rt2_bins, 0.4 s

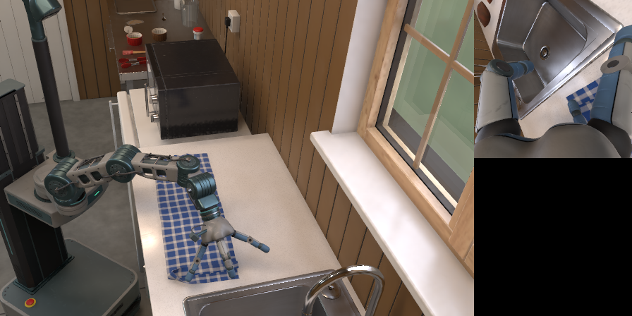R 870 -64 86, 60 -31 -74, -46 63 -63, 99, tips 0 -59 157, 124 0 138, 0 59 157, -124 0 138. Camera 1322 -915 1250, -37 70 -61, 87 50 5

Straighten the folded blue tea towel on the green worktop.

0 92 120 136 128 128 128 97 128 128 128 128 128 128 128 128 128 128 128 128
